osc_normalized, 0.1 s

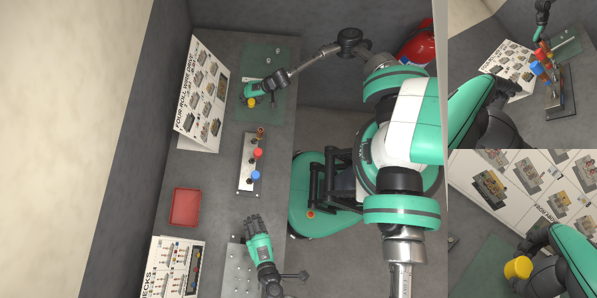R 506 -244 89, 0 0 -100, 100 0 0, 25, tips 15 26 124, 24 65 125, 7 67 125, -10 43 56, -22 42 51. L 421 306 208, 14 -38 -91, -32 86 -41, 96, tips 15 12 123, 21 -106 124, 4 -106 125, -13 -107 122, -28 -104 102. Base. Camera 493 336 1281, 8 -28 -96, -99 -13 -5

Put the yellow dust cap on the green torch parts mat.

[0.000, 0.001, -0.075, 0.000, 0.000, 0.000, 0.78, 0.000, -0.011, 0.006, 0.000, 0.000, 0.000, 0.000, 0.000, 0.000, 0.000, 0.000, 0.000, 0.000, 0.000, 0.000, 0.000, 0.000, 0.000, 0.000, 0.000, 0.000, -1.00, 0.000, 0.000, 0.000, 0.000, 0.000, 0.000, 0.000, 0.000, 0.000, 0.000, 0.000, 0.000, 0.000, 0.000, 0.000, 0.000, 0.000, 0.000]
